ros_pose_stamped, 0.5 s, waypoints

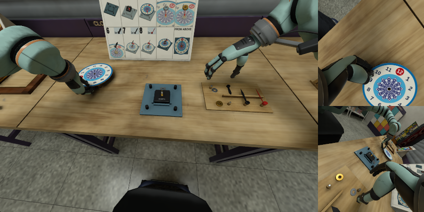R 564 -160 85, 0 0 -100, -8 100 0, 66, tips 13 0 105, 18 78 105, 4 79 105. L 554 336 37, 83 15 -54, 54 9 84, 0, tips 15 -50 96, 18 -61 108, 3 -59 109. Base. Camera 270 10 332, 54 8 -84, 10 -99 -4
right_pose: {position: {x: 0.5643, y: -0.1596, z: 0.0847}, orientation: {x: 0.042, y: -0.999, z: -0.002, w: 0.002}}
right_gripper: {position: 0.0662}
right_thumb: {thumb_x: 0.0126, thumb_y: -0.0001, thumb_z: 0.1046}
right_index: {index_x: 0.0177, index_y: 0.0783, index_z: 0.1053}
right_middle: {middle_x: 0.0036, middle_y: 0.0792, middle_z: 0.1051}
left_pose: {position: {x: 0.5544, y: 0.3360, z: 0.0374}, orientation: {x: 0.566, y: 0.672, z: 0.366, w: 0.306}}
left_gripper: {position: 0.0000}
left_thumb: {thumb_x: 0.0154, thumb_y: -0.0505, thumb_z: 0.0959}
left_index: {index_x: 0.0183, index_y: -0.0613, index_z: 0.1076}
left_middle: {middle_x: 0.0031, middle_y: -0.0589, middle_z: 0.1088}
base: {forward: 0.0000, left: 0.0000, turn_left: 0.000}

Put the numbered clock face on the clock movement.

right_pose: {position: {x: 0.5642, y: -0.1596, z: 0.0847}, orientation: {x: 0.042, y: -0.999, z: -0.002, w: 0.001}}
right_gripper: {position: 0.0660}
right_thumb: {thumb_x: 0.0127, thumb_y: -0.0003, thumb_z: 0.1046}
right_index: {index_x: 0.0177, index_y: 0.0785, index_z: 0.1052}
right_middle: {middle_x: 0.0035, middle_y: 0.0790, middle_z: 0.1051}
left_pose: {position: {x: 0.5533, y: 0.3361, z: 0.0517}, orientation: {x: 0.566, y: 0.673, z: 0.366, w: 0.306}}
left_thumb: {thumb_x: 0.0155, thumb_y: -0.0534, thumb_z: 0.0940}
left_index: {index_x: 0.0180, index_y: -0.0579, index_z: 0.1073}
left_middle: {middle_x: 0.0033, middle_y: -0.0572, middle_z: 0.1084}
base: {forward: -0.0001, left: 0.0000, turn_left: 0.000}
